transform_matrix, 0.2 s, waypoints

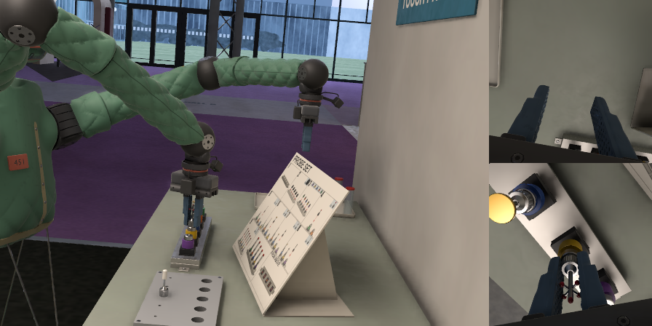R 690 -44 924, 0 0 -100, 100 -6 0, 16. L 873 329 1092, 0 0 -100, 30 -95 0, 46. Base. Camera 1300 -1466 1375, -32 93 -19, 94 34 8
right matrix: 0.060 0.998 0.002 0.690 0.998 -0.060 0.004 -0.044 0.004 0.002 -1.000 0.924; gripper: 0.016
left matrix: 0.953 0.302 -0.002 0.873 0.302 -0.953 -0.001 0.329 -0.002 0.000 -1.000 1.092; gripper: 0.046
base: 0.000 0.000 0.000

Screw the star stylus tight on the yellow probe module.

right matrix: 0.057 0.998 0.000 0.690 0.998 -0.057 -0.003 -0.044 -0.003 0.000 -1.000 0.924; gripper: 0.026
left matrix: 0.951 0.311 0.004 0.873 0.311 -0.950 0.007 0.330 0.006 -0.006 -1.000 1.092
base: 0.000 0.000 0.001
